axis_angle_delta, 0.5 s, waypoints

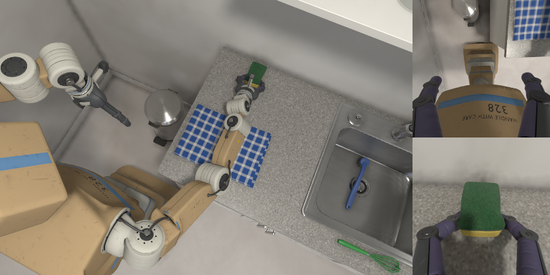R 737 -334 940, 85 1 -53, 1 -100 0, 41, tips 0 -31 146, 0 27 147. L 284 -14 1244, 0 0 -100, 0 -100 0, 126, tips 0 75 146, 0 -74 147. Camera 142 -389 1956, 27 12 -96, 43 -90 1

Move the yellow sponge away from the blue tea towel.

right position: 0.5 0.5 -0.2; rotation: -0.71 -0.19 -0.68 0.3; gripper: 2.3; thumb: 0.0 0.5 -0.1; index: 0.0 -0.8 -0.1
left position: 0.0 0.0 0.0; rotation: -0.99 -0.15 0.00 0.1
